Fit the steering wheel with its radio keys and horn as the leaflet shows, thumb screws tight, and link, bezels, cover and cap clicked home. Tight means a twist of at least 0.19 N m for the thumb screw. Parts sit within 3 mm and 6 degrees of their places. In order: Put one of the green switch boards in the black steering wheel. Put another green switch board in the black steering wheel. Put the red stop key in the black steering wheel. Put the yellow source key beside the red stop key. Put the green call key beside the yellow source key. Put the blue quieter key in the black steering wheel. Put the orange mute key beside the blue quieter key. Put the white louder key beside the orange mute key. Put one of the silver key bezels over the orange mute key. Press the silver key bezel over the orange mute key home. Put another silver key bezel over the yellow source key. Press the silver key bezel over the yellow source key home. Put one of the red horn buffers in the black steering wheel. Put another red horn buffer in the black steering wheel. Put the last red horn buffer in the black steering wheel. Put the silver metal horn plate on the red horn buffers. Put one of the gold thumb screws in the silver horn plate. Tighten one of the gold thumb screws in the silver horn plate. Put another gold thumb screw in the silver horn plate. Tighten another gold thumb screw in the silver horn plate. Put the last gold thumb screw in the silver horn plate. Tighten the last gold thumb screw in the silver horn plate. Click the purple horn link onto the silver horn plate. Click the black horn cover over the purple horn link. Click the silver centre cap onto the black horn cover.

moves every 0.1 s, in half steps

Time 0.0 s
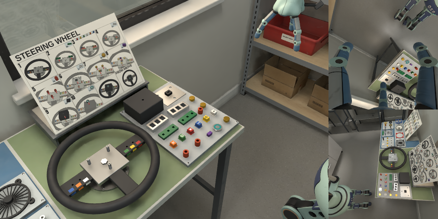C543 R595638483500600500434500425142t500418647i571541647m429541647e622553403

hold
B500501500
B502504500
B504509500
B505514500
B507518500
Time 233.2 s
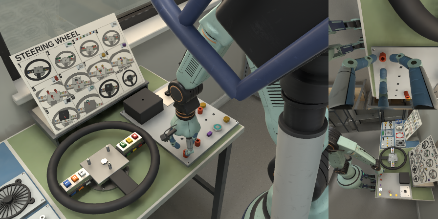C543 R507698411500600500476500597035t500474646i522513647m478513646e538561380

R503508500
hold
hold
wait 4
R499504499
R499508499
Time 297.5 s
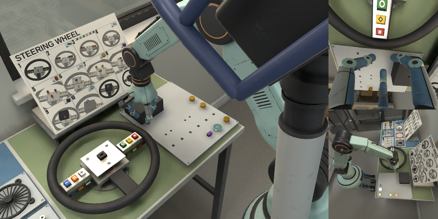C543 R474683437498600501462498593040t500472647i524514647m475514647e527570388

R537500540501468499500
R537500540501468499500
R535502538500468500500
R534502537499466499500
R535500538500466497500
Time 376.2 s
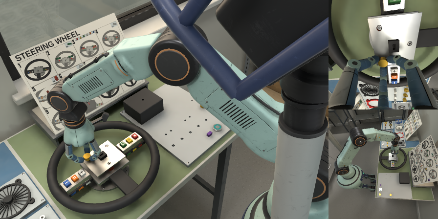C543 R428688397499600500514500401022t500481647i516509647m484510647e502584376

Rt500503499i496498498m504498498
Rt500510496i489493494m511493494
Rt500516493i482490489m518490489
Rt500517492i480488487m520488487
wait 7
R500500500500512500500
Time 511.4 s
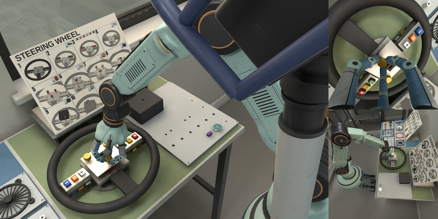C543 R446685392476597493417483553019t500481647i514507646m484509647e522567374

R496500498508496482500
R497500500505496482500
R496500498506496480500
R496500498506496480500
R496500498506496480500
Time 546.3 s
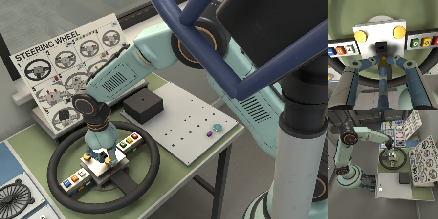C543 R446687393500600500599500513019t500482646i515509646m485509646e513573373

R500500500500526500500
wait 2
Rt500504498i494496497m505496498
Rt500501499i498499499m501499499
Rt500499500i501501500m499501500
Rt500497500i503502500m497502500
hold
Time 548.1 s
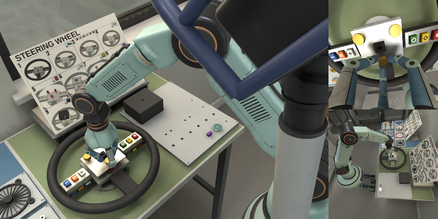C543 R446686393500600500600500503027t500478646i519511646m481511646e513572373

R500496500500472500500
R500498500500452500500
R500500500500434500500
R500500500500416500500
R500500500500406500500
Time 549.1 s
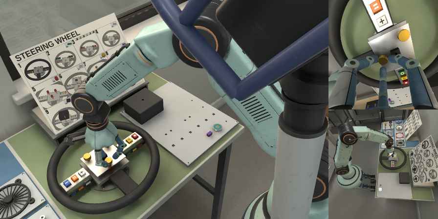C543 R446686393500600501509499600028t500478646i519511646m481511646e514572372

R500500500499398499500
R500500500499398499500
R500500500500398500500
R500500500500400500500
R500500500500400500500
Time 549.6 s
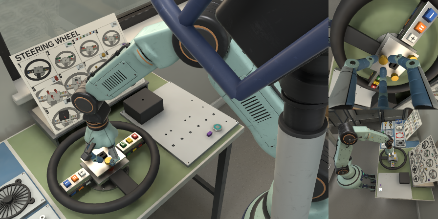C543 R446686393500600500431500572028t500478646i519511646m481511646e514572373

R500500500500398500500
R500500500500398500500
R500500500500400500500
R500500500501400499500
R500500500501398499500
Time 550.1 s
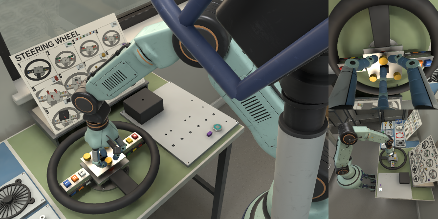C543 R446686393500600500401500485028t500478646i519511646m481511646e514572373

R500500500500400500500
R500500500500398500500
R500500500500400500500
R500500500500398500500
R500500500500396500500
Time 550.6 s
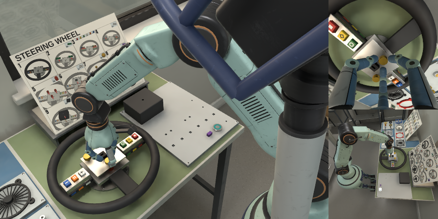C543 R446686392500600500462500407028t500478646i519511646m481511646e514572373

R500500500501398499500
R500500500501398499500
R501500499500402500500
R501500499500404500500
R500500500500412500500
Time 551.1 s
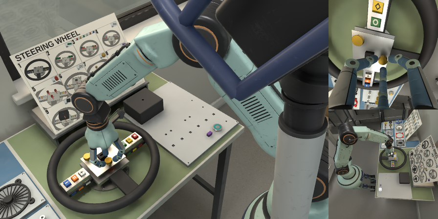C543 R446686392500600500552500415028t500478646i519511646m481511646e514572372

R497500500500426500500
R499500501500446500500
R500500500500464500500
R500502500500482500500
R500506500
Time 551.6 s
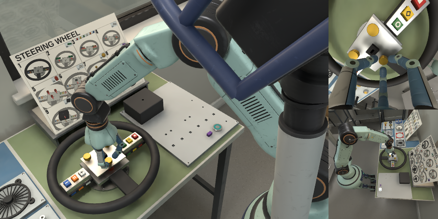C543 R446686392500600500584500445028t500478646i519511646m481511646e513572373

R500508500
hold
R500502500
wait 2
Rt500500501i499499500m501500500
Rt500504500i496498500m504498500
hold
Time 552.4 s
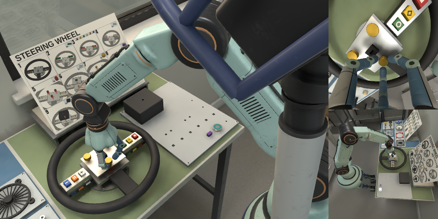C543 R446687392500600500584500446026t500479647i518510647m482510646e513573373

Rt500505500i496498500m504498500
Rt500505500i500499500m504498500
Rt500502499i496498498m503498498
Rt500505497i492495496m507496496
hold
Rt500503498i494497497m505497498
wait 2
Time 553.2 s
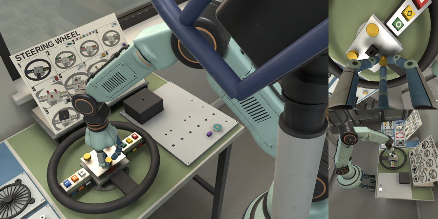C543 R446687392500600500584500446020t500482646i515509646m484509646e513573373

R500500500500518500500
R500500500500540500500
R500500500500564500500
R500500500500580500500
R500500500500588500500t500504498m505497497
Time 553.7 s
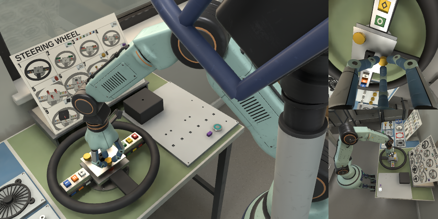C543 R446687392500600500546500411020t500482646i516509646m485509646e513573373

R500500500500588500500t500505498i493497497m506496497
R500500500500590500500i492496497m507496497
R500500500500590500500t500505498
R500500500500590500500
R500500500500590500500i492497496m507496496
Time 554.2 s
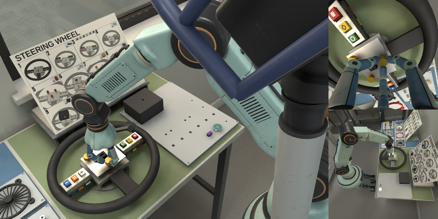C543 R446687392500600500465500406019t500482646i515508646m485509646e513573373

R500500500500588500500
R500500500500590500500
R500500500500590500500
R500500500500590500500
R500500500500590500500
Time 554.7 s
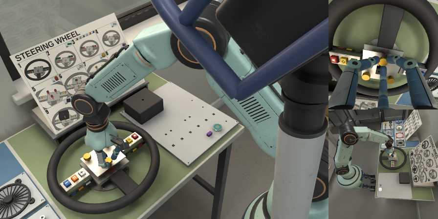C543 R446687392500600500407500464019t500482646i515508646m485509646e513573373

R500500500500588500500
R500500500499590501500
R500500500500592503500
R500500500500588500500
R500500500500588500500m506495497
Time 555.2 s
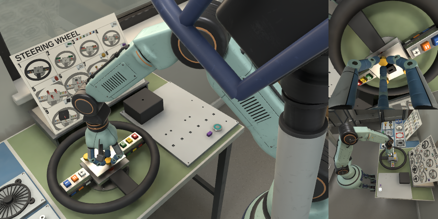C543 R446687393500600500410500544019t500483646i515508646m485509646e513573373

R500500500500590500500
R501500499500590500500
R500500500500590500500
R500500500500590500500t500504499i494498498m505496498
R500500500500592500500
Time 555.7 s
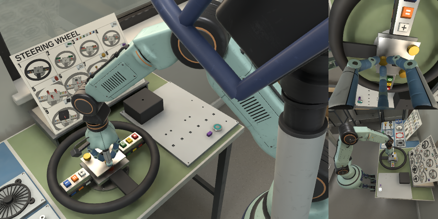C543 R446687393500600500473500596018t500483646i514509646m485508646e513573373

R501502499500590500500
R500502500500588500500
R500502500500590500500
R500502500500590500500
R500504500501590501500
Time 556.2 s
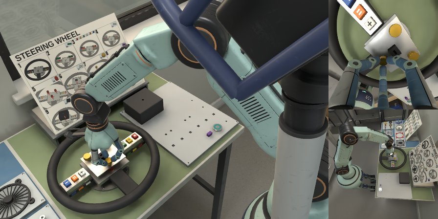C543 R446687393500600500546500589016t500483646i514509646m486507645e513573373

R500504500501590501500
R501502499500590500500i496497498m504498498
R500504500500590500500
R500504500500586500500
R500504500500570500500
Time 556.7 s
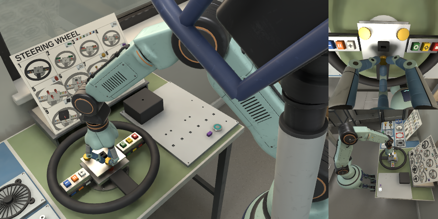C543 R446687392500600500598500520015t500484646i514508646m487507645e513572373

R500504500500550500500m502498499
R500504500500528500500
R500504500500510500500
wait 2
Rt500502499i498499499m501499500
Rt500499500i499500500m501500500
Rt500498500i502501500m498501500
Rt500497500i503502500m497502500
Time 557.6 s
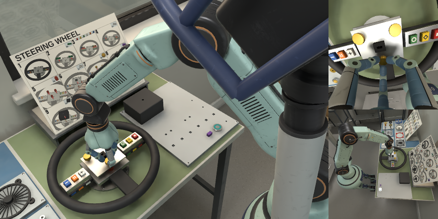C543 R446687392500600500600500502017t500482646i515508645m487508645e513572373

hold
Rt500498500
hold
hold
R500496500t500499500i501501500m499500500
R500494500500498500500i502501501m498501501
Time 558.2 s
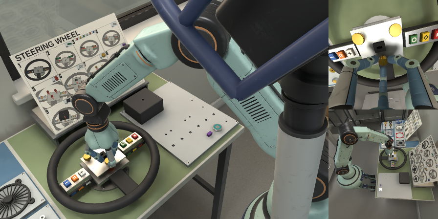C543 R446687392500600500600500502023t500480646i517510646m484509645e513573373

R500494500500488500500t500499501
R500494500500474500500
R500496500500454500500m498501501
R500500500500434500500t500499500
R500502500500418500500
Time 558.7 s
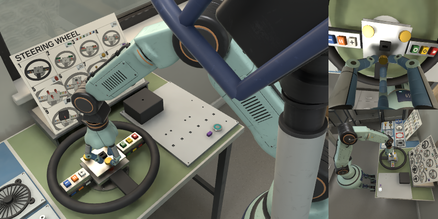C543 R446686392500600500594500535027t500478647i518511646m481510646e514572372

R500500500500408500500
R500500500500400500500
R500500500500400500500
R500502500500398500500
R500500500500400500500
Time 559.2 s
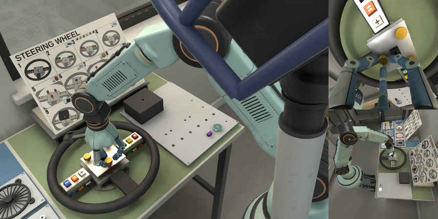C543 R446686392500600500521500598028t500478647i519511646m481511646e514572372

R500500500501398499500
R500500500501398499500
R500500500499400499500
R500500500499400499500
R500500500500398500500
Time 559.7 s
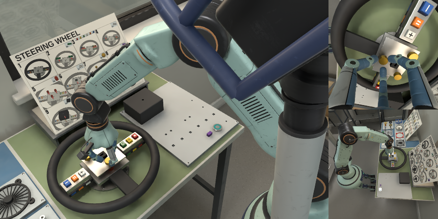C543 R446686392500600500440500580028t500478647i519511646m481511646e514572372

R500500500500396500500
R500500500500398500500
R500500500500398500500
R500500500500398500500
R500500500501400499500
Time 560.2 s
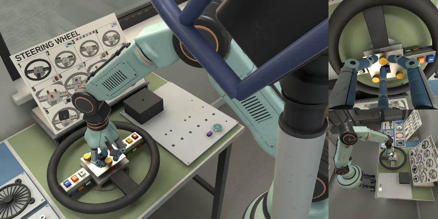C543 R446686392500600500401500488028t500478647i519511646m481511646e514572372

R500500500501398499500
R500500500500398500500
R500500500500398500500
R500500500500398500500
R500500500500400500500
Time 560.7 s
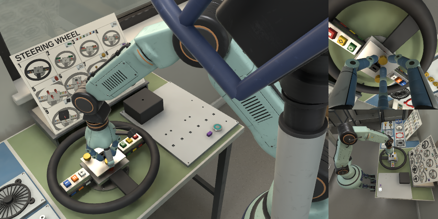C543 R446686392500600500451500413028t500478647i519511646m481511646e514572372

R500500500501398499500
R500500500501396499500
R500500500500400500500
R500500500500400500500
R500500500500402500500
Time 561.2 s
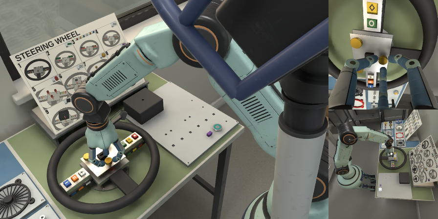C543 R446686392500600500543500410028t500478647i519511646m481511646e514572372

R500500500500412500500
R500500500500426500500
R500500500500444500500
R500500500500464500500
R500504500500482500500
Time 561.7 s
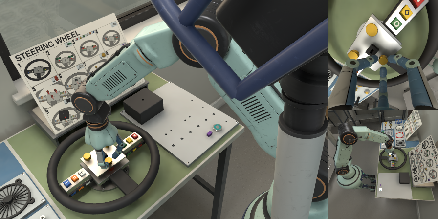C543 R446686392500600500583500445028t500478647i519511646m481511646e514572372

R500506500
R499506501
R499504501500500500500
hold
R500502500
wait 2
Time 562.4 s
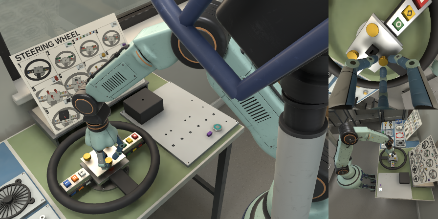C543 R446687392500600500584500446027t500478646i519511646m481511646e513573373

hold
Rt500504500i496498500m504498500
hold
Rt500504500i496498500m504498500
Rt500504500i499500500m504498500
Rt500502499i496498498m503498498
Rt500505497i492495496m507496496
Rt500503498i493496497m506497497
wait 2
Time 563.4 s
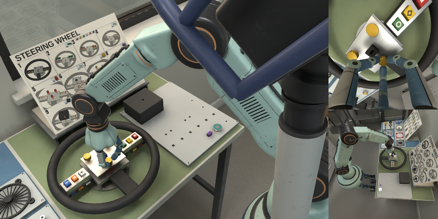C543 R446687392500600500584500446019t500482646i515509646m485509646e513573373

R500500500500518500500
R500500500500540500500
R500500500500564500500
R500500500500580500500
R500500500500588500500t500504498i493497497m505496497
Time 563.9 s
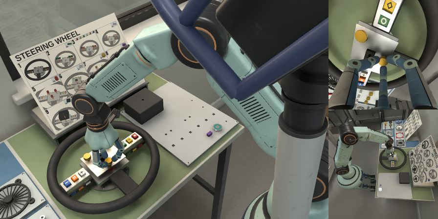C543 R446687392500600500560500420019t500482646i516508647m485509646e513573373

R500500500500590500500t500505498i492497496m506495496
R500500500500590500500i491497496m507495496
R500500500500588500500
R500500500500588500500t500505498
R500500500500590500500
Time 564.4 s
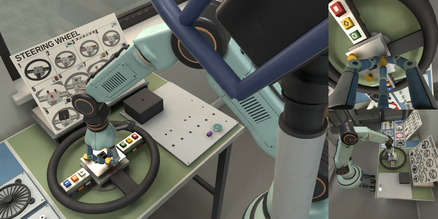C543 R446687392500600500481500402018t500483646i515508646m485508646e513573373

R500500500500590500500
R500500500500592500500t500504499i493497497m505497498
R500500500500590500500
R500500500500588500500
R500502500499588501500
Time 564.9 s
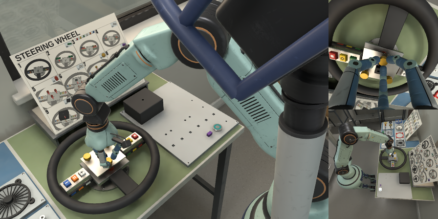C543 R446687392500600501410500456017t500483646i515508646m486508646e513573373

R500502500499590501500
R501502499500590500500
R500504500500590500500
R500504500500590500500t500504498m504496498
R501504501500590500500i495498498m506496497
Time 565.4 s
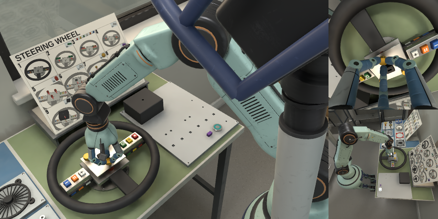C543 R446686392500600501407499537013t500485645i512506645m487508645e513572373

R501506501500588500500i494497498
R501506501500588500500t500502499
R501506499499590499500i494498498
R501506499499590499500
R501506499500588500500
